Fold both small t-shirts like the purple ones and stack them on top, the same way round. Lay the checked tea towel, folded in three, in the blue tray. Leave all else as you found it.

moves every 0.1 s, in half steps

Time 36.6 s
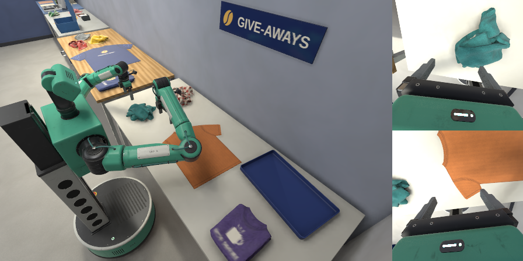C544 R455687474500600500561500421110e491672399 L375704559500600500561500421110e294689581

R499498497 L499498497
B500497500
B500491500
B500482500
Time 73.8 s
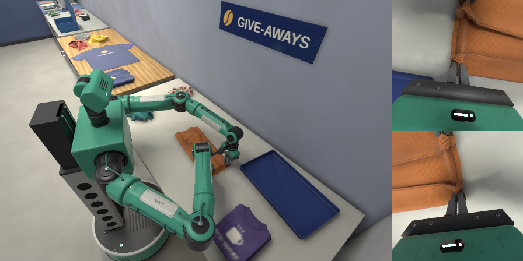C544 R513732409513599506550499413005e501674314 L541732427488599491450502587006e475667491

R478434531495500497500 L481432526497500498500e492460538
R478440531 L480436528495500497500e492462542
R475442536496498500500 L478438531495500497500e488466549
R471442541494498498500 L475440536495500497500e485470552
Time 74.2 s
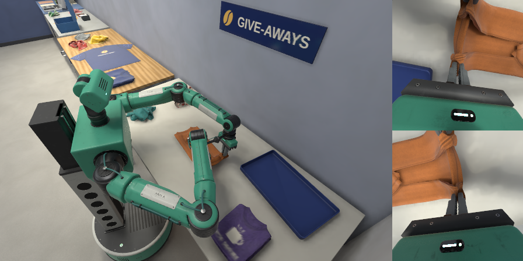C544 R508718416515599503550495414005e505667322 L538718433491599488450506586006e473658502

R473446542493500496500 L473446542494500498500e481472556
R475448543495500497500 L474448545494500498500e482480555
R473452547495500497500 L471452546495500497500e477482559
R472458548495500497500 L470456547495500497500e474484559
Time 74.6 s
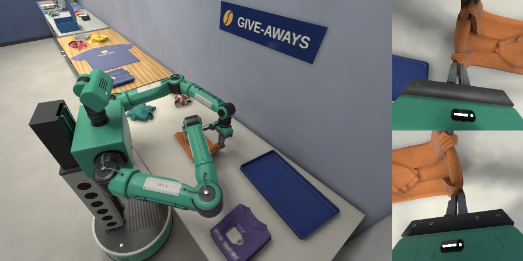C544 R503707425517599499550490414005e508659335 L532707442493599484450510586006e468652515

R470462550493500496500 L467462552492500497500e472488563
R471462553492500495500 L464466556492500497500
R467468555492498495500e499442575 L466468557493500496500
R467472555493500496500e492436576 L466472557493500496500
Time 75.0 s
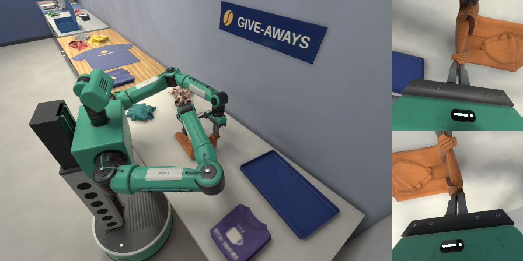C544 R497700437520598493550484415005e510650351 L526700454496598479450516585006e461649530

R467478555493500496500e493456578 L466480557490500496500
R467488559492500495500e493472586 L466490557490500496500
R466500561492500495500e484460587 L465502558492502495500
R461508561492500495500e480462587 L464508560492502495500
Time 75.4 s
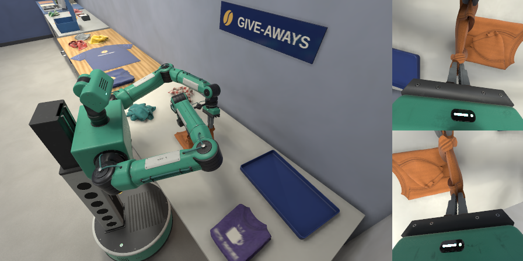C544 R490697450524596487549477416005e507640369 L519698466500596473452523584006e451651544

R462514556493498496500e482484584 L465512558493500496500
R464522553493498496500e483500582 L466518557492500497500
R465526551492500495500 L468522553490500496500
R466528549492500495500 L469526552492500495500
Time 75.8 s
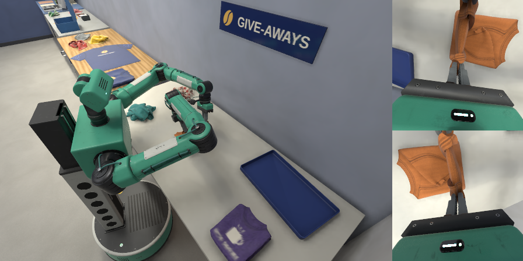C544 R483702462527594481548470418005e503638387 L511702479503594467452530583006e439656557

R468530551493500496500 L469532549492500495500
R473534549493500496500 L470538547493500496500e448530540
R475542543492500495500 L472542544493500496500e449526536
R474548540493498493500 L474544540493500496500
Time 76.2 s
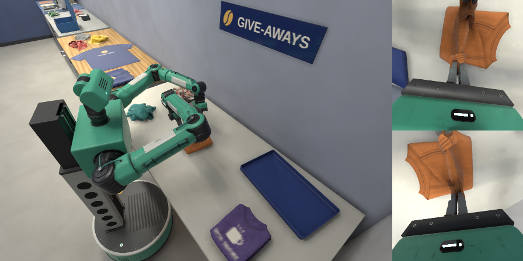C544 R477710473530592475547463420005e498641404 L505710490506592461454537581005e427662566

R475550539494498494500 L475546539492500495500
R477550540493500496500 L478546538492500495500
R476550537492500495500 L479550536492500495500
R477546533493500496500 L480550535493500496500
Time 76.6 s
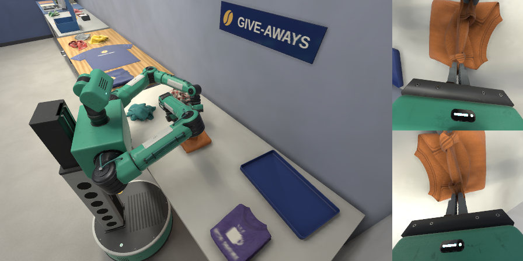C544 R472721482534589469545456422005e492648418 L501721499510589456455544578005e417670572

R482540524495500497500 L481542526495500497500
R489530514495500497500 L484528514495500497500e475510510
R494516506 L491514504e488506504
Le500502500
